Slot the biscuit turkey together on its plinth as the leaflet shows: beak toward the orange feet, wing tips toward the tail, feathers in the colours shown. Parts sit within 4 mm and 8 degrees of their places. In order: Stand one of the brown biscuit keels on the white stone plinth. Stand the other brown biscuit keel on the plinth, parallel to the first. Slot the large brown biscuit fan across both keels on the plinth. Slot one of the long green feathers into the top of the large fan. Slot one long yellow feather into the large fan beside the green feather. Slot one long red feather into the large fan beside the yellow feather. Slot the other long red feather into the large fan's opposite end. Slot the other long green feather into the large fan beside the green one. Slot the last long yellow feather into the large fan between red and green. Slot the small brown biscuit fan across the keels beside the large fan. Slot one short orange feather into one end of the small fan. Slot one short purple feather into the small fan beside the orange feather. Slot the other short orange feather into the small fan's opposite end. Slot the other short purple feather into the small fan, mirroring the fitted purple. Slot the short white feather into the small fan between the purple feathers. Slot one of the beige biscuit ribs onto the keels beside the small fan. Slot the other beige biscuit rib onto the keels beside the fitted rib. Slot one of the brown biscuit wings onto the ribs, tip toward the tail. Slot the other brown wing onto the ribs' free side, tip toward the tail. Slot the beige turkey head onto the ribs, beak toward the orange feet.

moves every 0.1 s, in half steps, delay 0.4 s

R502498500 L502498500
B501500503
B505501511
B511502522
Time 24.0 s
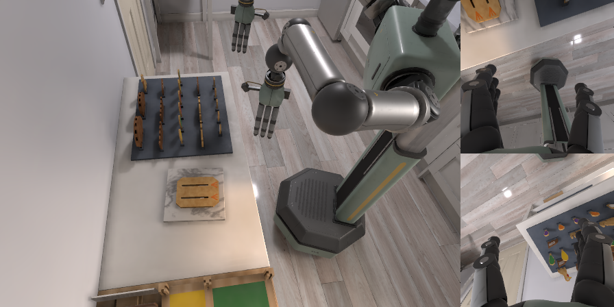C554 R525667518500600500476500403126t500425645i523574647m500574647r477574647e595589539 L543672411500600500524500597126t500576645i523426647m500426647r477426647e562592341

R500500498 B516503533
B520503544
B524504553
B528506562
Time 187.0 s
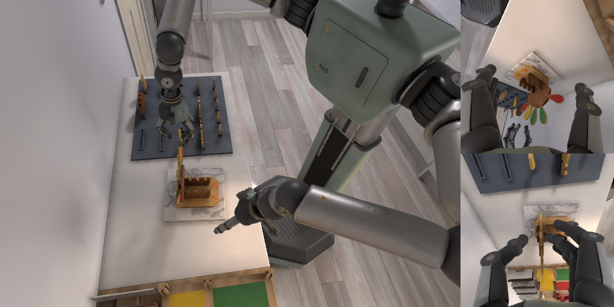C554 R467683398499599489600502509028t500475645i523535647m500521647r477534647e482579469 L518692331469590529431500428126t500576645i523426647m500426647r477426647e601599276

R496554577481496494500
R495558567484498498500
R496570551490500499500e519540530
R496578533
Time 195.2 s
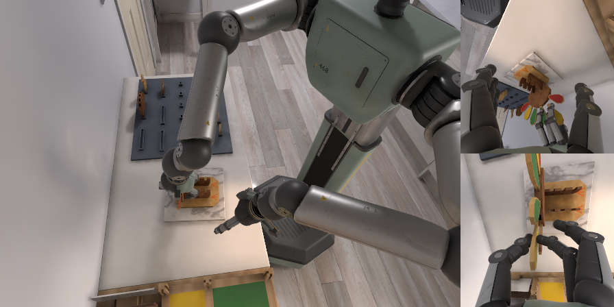C554 R472692350485596523599513509001t500487645i523535647m500505643r477534647e503590398 L518692331469590529431500428126t500576645i523426647m500426647r477426647e601599276

R501498506
R501500508
hold
R501498506
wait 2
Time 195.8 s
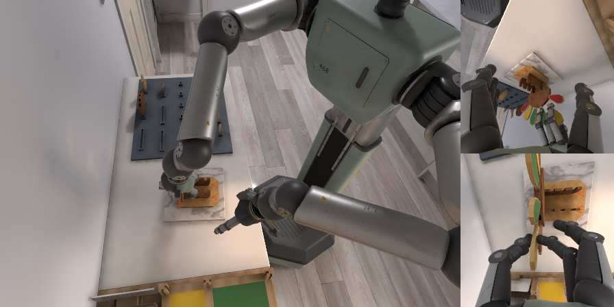C554 R472692351485596523599513509001t500487645i523535647m500505643r477534647e503590398 L518692331469590529431500428126t500576645i523426647m500426647r477426647e601599276

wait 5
R502498504500502498500
R505498506499504494500
R507498505499504492500
R505498508499502494500
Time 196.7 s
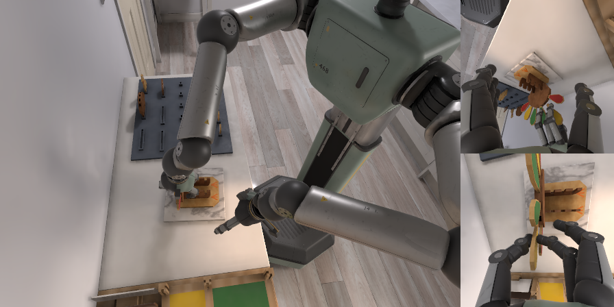C554 R472692351485596523599513509001t500487645i523535647m500505643r477534647e502590398 L518692331469590529431500428126t500576645i523426647m500426647r477426647e601599276

R503500508
R501502506
R503502506
R503502506
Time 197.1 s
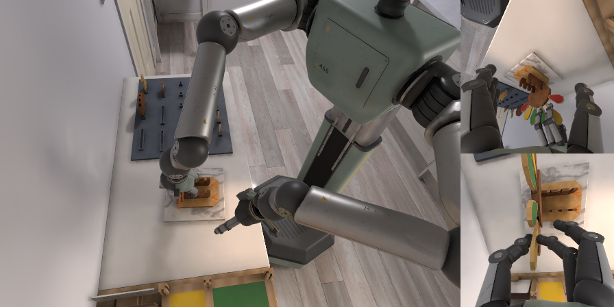C554 R473692351490597523599509507001t500487645i523535647m500505643r477534647e502590399 L518692331469590529431500428126t500576645i523426647m500426647r477426647e601599276

R501502506
R501502506
R501502508
R501504508
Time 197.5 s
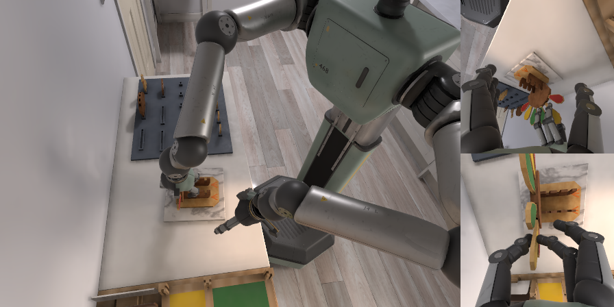C554 R473693352490597523599509507001t500487645i523535647m500505643r477534647e502590399 L518692331469590529431500428126t500576645i523426647m500426647r477426647e601599276

R501506508
R501506510
R501506512
R501508512
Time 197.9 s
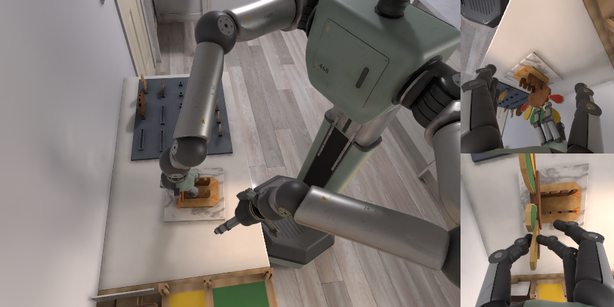C554 R473694353490597523599509507001t500487645i523535647m500505643r477534647e501591400 L518692331469590529431500428126t500576645i523426647m500426647r477426647e601599276

R501508510
R501508510
R501508510
hold
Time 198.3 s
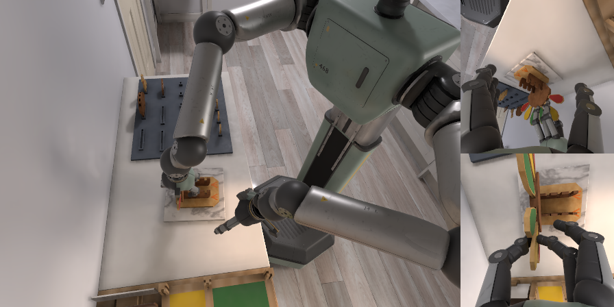C554 R473696354490597523599509507001t500487645i523535647m500505643r477534647e500591401 L518692331469590529431500428126t500576645i523426647m500426647r477426647e601599276

R501502506
R501502506
hold
hold
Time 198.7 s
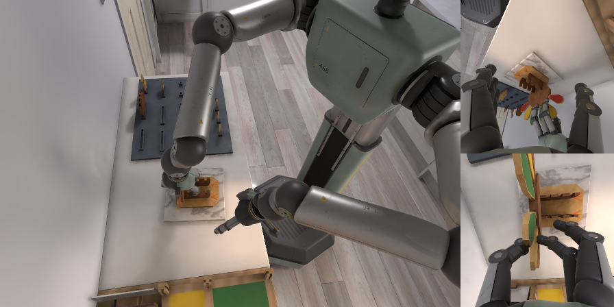C554 R473698355490597523599508507001t500487645i523535647m500505643r477534647e499592402 L518692331469590529431500428126t500576645i523426647m500426647r477426647e601599276

hold
hold
hold
hold
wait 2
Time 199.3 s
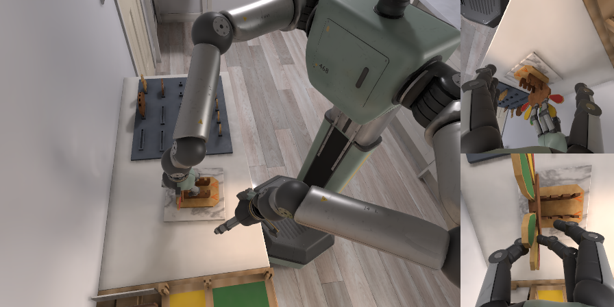C554 R472698356490597523599509507001t500487645i523535647m500505643r477534647e499593402 L518692331469590529431500428126t500576645i523426647m500426647r477426647e601599276

Rt500501500m500497499
Rt500499500m500499500
Rm500501500
hold
Rt500500499m500501500
Rt500499500i500504501m500502500r500504501
Rt500494500i500530501m500509502r500530502
Rt500491500i500544496m500514503r500545496
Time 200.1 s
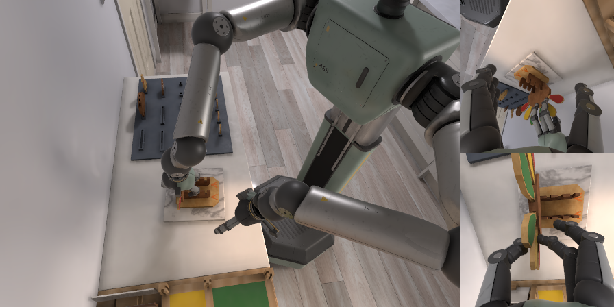C554 R472698356490597523599509507004t500485645i523535647m500506643r477534647e499593402 L518692331469590529431500428126t500576645i523426647m500426647r477426647e601599276

Rt500489500i500547489m500516503r500547489
Rt500489500m500515502r500532488
Rt500488500i500521489m500513501r500519490
Rt500488500i500512492m500513500r500515490
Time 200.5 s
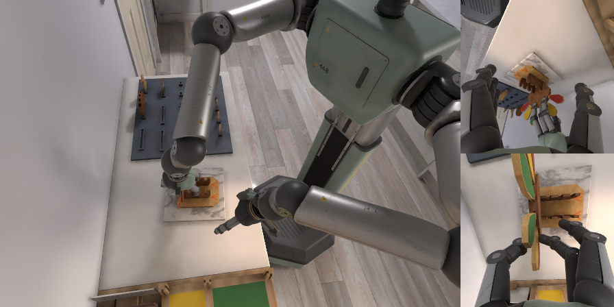C554 R472698356490597523599509507012t500482645i523552649m500512644r477552650e499593402 L518692331469590529431500428126t500576645i523426647m500426647r477426647e601599276

Rt500488500i500511492m500512500r500511492
Rt500488500i500507494m500512500
Rt500487500m500512500
Rt500487500i500501499m500512500
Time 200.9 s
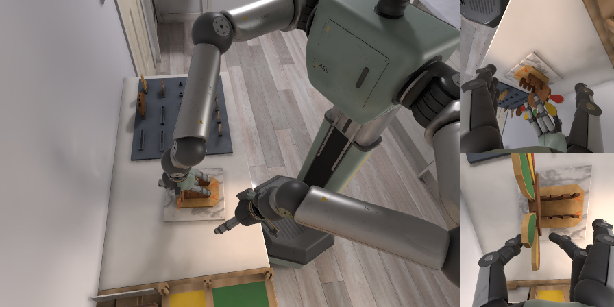C554 R472698356490597523599509507042t500469645i523594636m500529647r477593637e499593402 L518692331469590529431500428126t500576645i523426647m500426647r477426647e601599276

Rt500487500m500512500r500501499
Rt500487500m500512500
Rt500488499i500503497m500512499
Rt500488499m500511499
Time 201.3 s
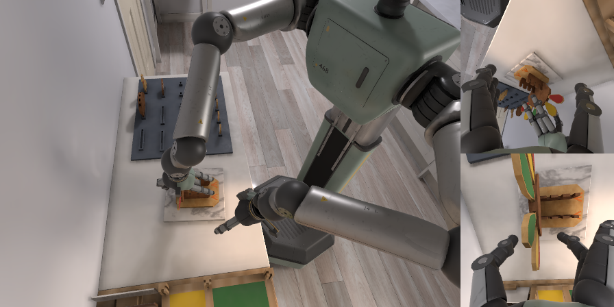C554 R472698356490597523599509507071t500456645i523600632m500544647r477602630e499593402 L518692331469590529431500428126t500576645i523426647m500426647r477426647e601599276

Rt500490500m500511500
Rt500489500i500504497m500511500
Rt500488500m500510500
Ri500502498
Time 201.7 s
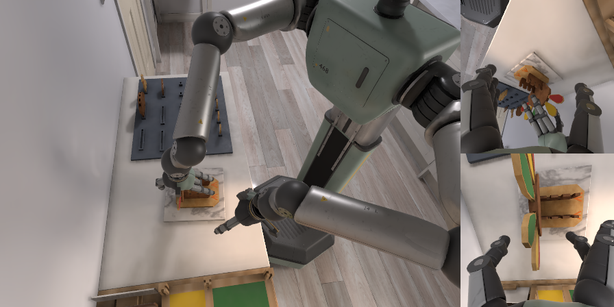C554 R472698356490597523599509507099t500441645i523600631m500558647r477603629e499593402 L518692331469590529431500428126t500576645i523426647m500426647r477426647e601599276

hold
hold
hold
hold
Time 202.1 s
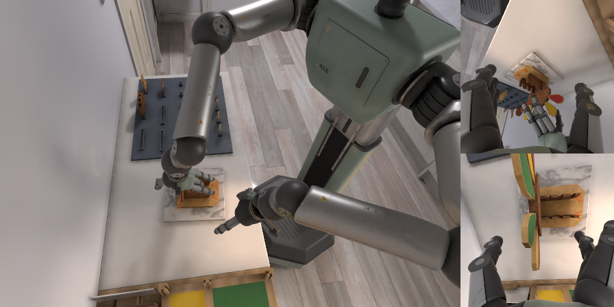C554 R472698356490597523599509507126t500428645i523603629m500573646r477603629e499593402 L518692331469590529431500428126t500576645i523426647m500426647r477426647e601599276

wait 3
R502478504
R500498504
R500510504
hold
hold
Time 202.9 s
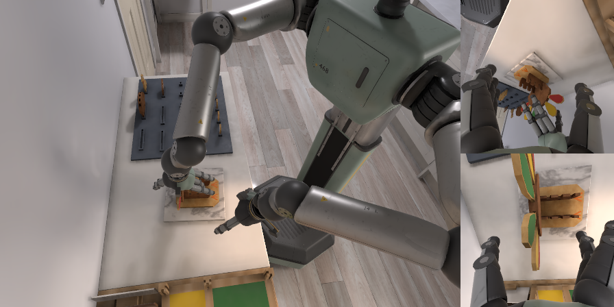C554 R472698356490597523599509507126t500424645i523603629m500574646r477603629e499593402 L518692331469590529431500428126t500576645i523426647m500426647r477426647e601599276

hold
hold
hold
hold
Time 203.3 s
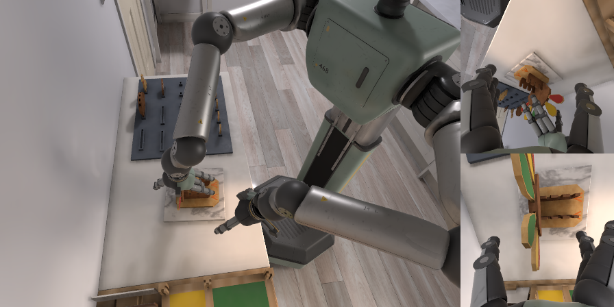C554 R472698356490597523599509507126t500424645i523603629m500574646r477603629e499593402 L518692331469590529431500428126t500576645i523426647m500426647r477426647e601599276

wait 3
R502478504
R502454504
R499432510
R496422521498502500500
R493426543494510503500
R491438565491518507500
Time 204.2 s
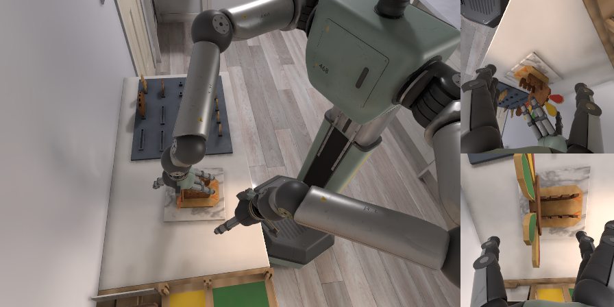C554 R472695356490597523599509507126t500424645i523603629m500574646r477603629e499592402 L518692331469590529431500428126t500576645i523426647m500426647r477426647e601599276

R488448576487522509500e464444594
R486458578485524508500e476444591
R486474574485524508500
R486490570487524509500
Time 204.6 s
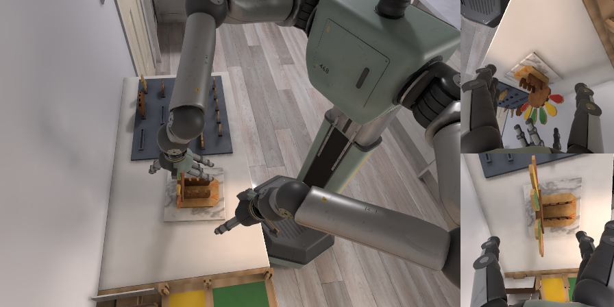C554 R471680362489597521599511502126t500424645i523603629m500574646r477603629e495581410 L518692331469590530431500428126t500576645i523426647m500426647r477426647e601599276

R483500566485526510500
R481504564485526510500
R481504566485526510500
R485502566485526510500
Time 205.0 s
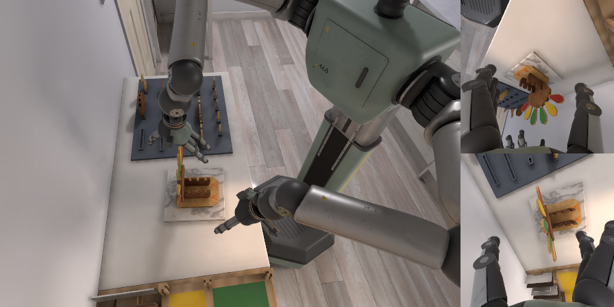C554 R468673377485598512597517483126t500424645i523603629m500574646r477603629e488570432 L518692332469590529431500428126t500576645i523426647m500426647r477426647e601600276

R487502566485526510500
R487504564485524510500
R483506562485524510500
R481506562485526510500
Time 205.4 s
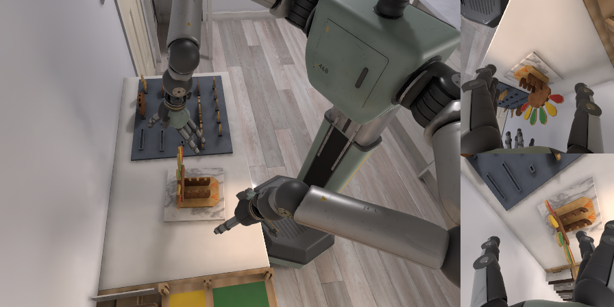C554 R464674391479598504590521462126t500424645i523603629m500574646r477603629e484570452 L517692331469590529431500428126t500576645i523426647m500426647r477426647e601600276

R479510567485526510500
R477514567485524512500
R475520569485526512500e513548583
R474522571485526510500e520562586
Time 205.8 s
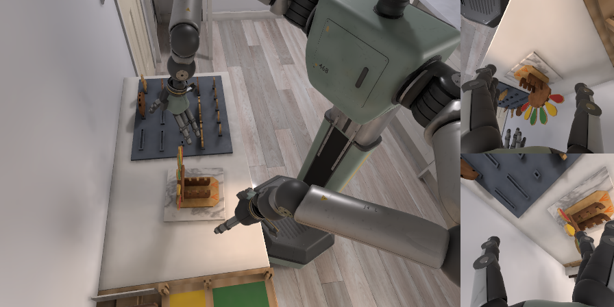C554 R460675405472596498579522443126t500424645i523603629m500574646r477603629e484574470 L518692332469590529431500428126t500576645i523426647m500426647r477426647e601600276

R472524572485526510500
R472524572485526512500
R471522570485526512500e539554576
R474526571485526512500
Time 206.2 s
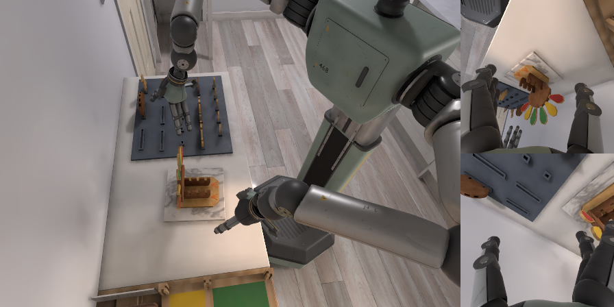C554 R455679419463593494565520426126t500424645i523603629m500574646r477603629e487581489 L518692332469591529431500428126t500576645i523426647m500426647r477426647e601599276

R474526571485526512500
R475526569483524512500
R475524569483524512500
R475526569485524510500
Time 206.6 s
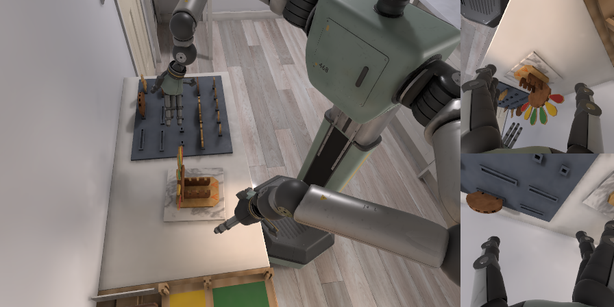C554 R448684435455589491547516413126t500424645i523603629m500574646r477603629e495593507 L518692332469591529431500428126t500576645i523426647m500426647r477426647e600599276

R473530567487522509500
R469534568489518509500
R463540568491514507500
R459544567494510505500
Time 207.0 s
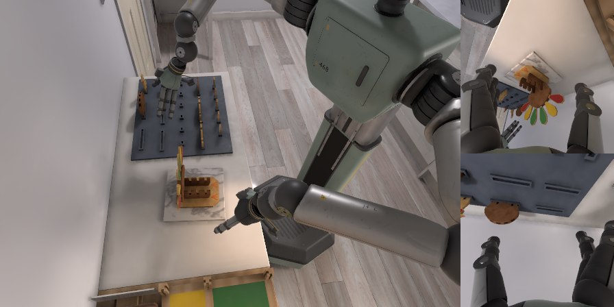C554 R442690450446584491529508405126t500424645i523603629m500574646r477603629e506601521 L518692332469591529431500428126t500576645i523426647m500426647r477426647e600599276

R458548561496508502500
R460548553496506502500
R463546532
R467544512498500502500e467514473
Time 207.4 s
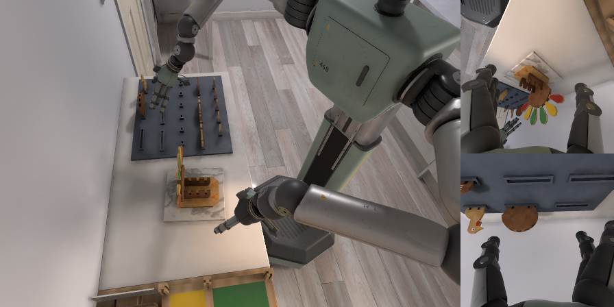C554 R434699465441580492516502401126t500424645i523603629m500574646r477603629e514604528 L518692332469591529431500428126t500576645i523426647m500426647r477426647e600599276

R474536499
R481524496
R492510497
hold
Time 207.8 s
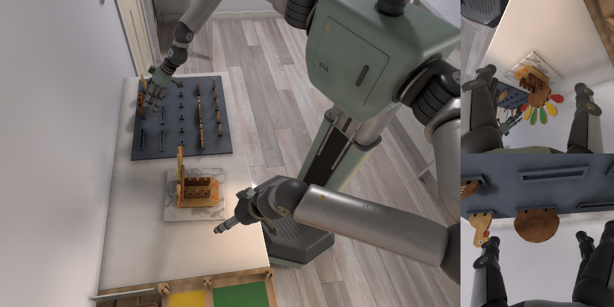C554 R425710475439579492513500401126t500424645i523603629m500574646r477603629e512605526 L517692332469591529431500428126t500576645i523426647m500426647r477426647e600599276

hold
hold
hold
hold
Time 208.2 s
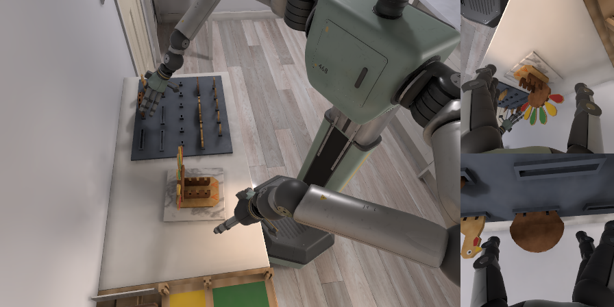C554 R421715474439579492513500401126t500424645i523603629m500574646r477603629e507607521 L517692332469591529431500428126t500576645i523426647m500426647r477426647e601600276

R504498498
R504496496
R504496496
hold
hold
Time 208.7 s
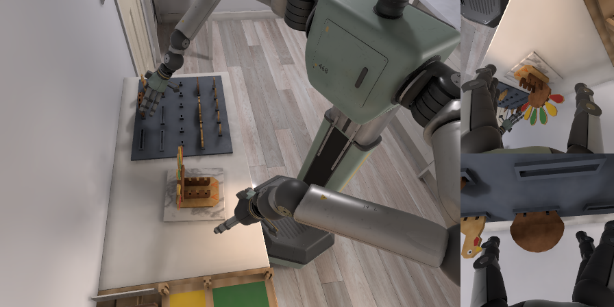C554 R421715474439579492513500401126t500424645i523603629m500574646r477603629e507607521 L517692332469591529431500428126t500576645i523426647m500426647r477426647e601600276

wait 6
R498500498
R494506499
R492510499
R488512499
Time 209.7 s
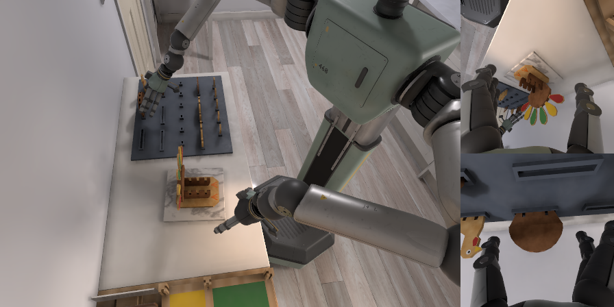C554 R421714474439579492513500401126t500424645i523603629m500574646r477603629e507607521 L517692332469591529431500428126t500576645i523426647m500426647r477426647e601600276

R488512499500502502500
R492510499
R496508498
R496504498
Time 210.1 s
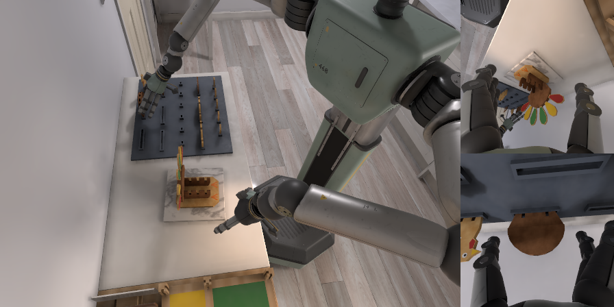C554 R419717474439579492513500401126t500424645i523603629m500574646r477603629e505607519 L517692332469591529431500428126t500576645i523426647m500426647r477426647e601600276

hold
hold
hold
Rt500503500m500496500
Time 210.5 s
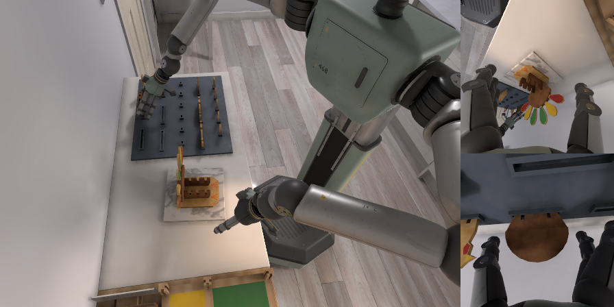C554 R417719474439579493512500401126t500424645i523603629m500574646r477603629e502608517 L517692332469591529431500428126t500576645i523426647m500426647r477426647e601600276

Rt500505500m500495500
Rm500495500
Rt500504500m500495500
Rt500504500m500495500
Rm500496500
Rt500503500m500496500
Rt500503500m500496500
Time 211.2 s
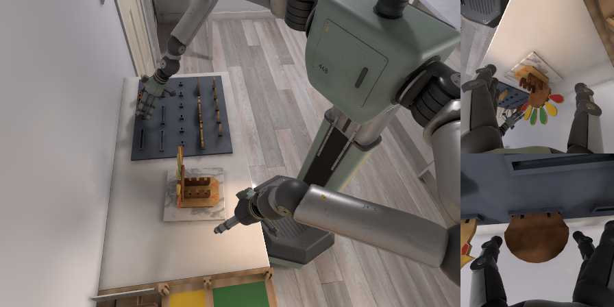C554 R416719474439579493512500401120t500430645i523603629m500567647r477603629e502608516 L517692332469591529431500428126t500576645i523426647m500426647r477426647e601600276

Rm500496500
Rt500503500m500496500
Rt500503499m500496500
Rt500503499m500501500
Rt500502501i500499501m500494501
Rt500509502i500495504m500482501r500496504
Rt500516502i500494505m500471500r500494505
Rt500519502i500494505m500471500r500494505
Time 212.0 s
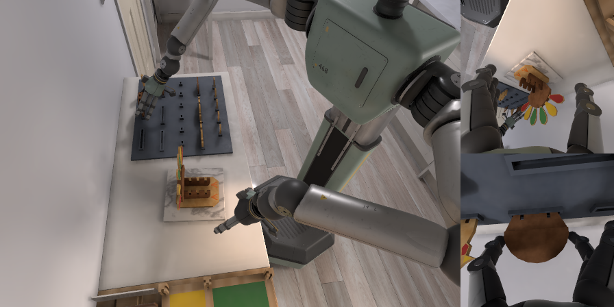C554 R416719474439579493512500401105t500436645i523603629m500559647r477603629e502608516 L517692332469591529431500428126t500576645i523426647m500426647r477426647e601600276

Rt500522501i500494505m500470499r500494505
Ri500494505r500494505
Ri500493505r500493505
Ri500493504
hold
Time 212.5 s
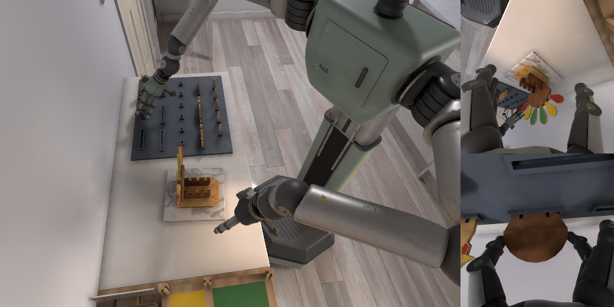C554 R416719474438578493512500401101t500437645i523597633m500556647r477598633e502608516 L518692332469591529431500428126t500576645i523426647m500426647r477426647e601600276

Ri500495503r500496502
R504496500i500493504r500496503
R504492500r500495503
R502484500
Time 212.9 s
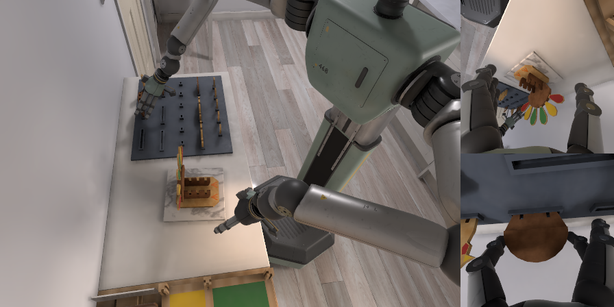C554 R416719474438578493512500401100t500438645i523588640m500556647r477590639e502608516 L517692332469591529431500428126t500576645i523426647m500426647r477426647e601600276

R500476498i500498501r500500499
R502474500i500498501r500500499
R504472500r500498501
R504474498r500495503
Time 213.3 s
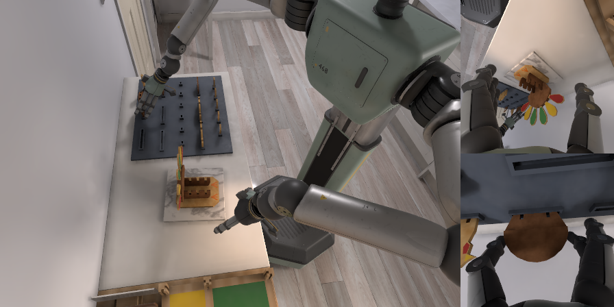C554 R417719474439579493512500401100t500438645i523581644m500556647r477585642e502608517 L517692332469591529431500428126t500576645i523426647m500426647r477426647e601600276

R502478498
R502488500
hold
hold
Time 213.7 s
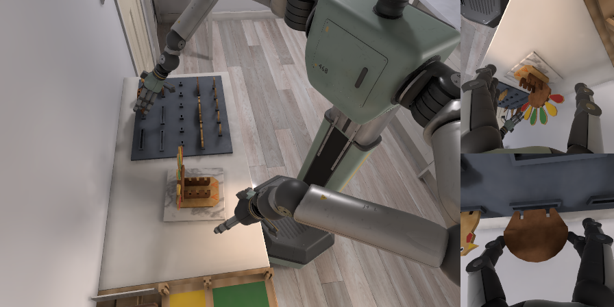C554 R416713474438579493512500401100t500438645i523580645m500556647r477583643e504607519 L517692332469591529431500428126t500576645i523426647m500426647r477426647e601600276

hold
hold
hold
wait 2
R515488494
